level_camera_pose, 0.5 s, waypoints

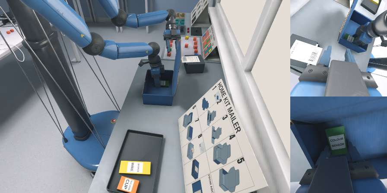R 53 655 844, 14 99 -2, -13 0 -99, 59. L 150 519 985, 4 71 -71, -99 -9 -14, 45. Base. Camera 675, -3 67 74, 100 4 0
R513664461514599498487500401059 L538630496504571429401491486045 B500500500

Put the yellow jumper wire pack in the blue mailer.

R513650461513599498487500401059 L538630496504571430401491486045
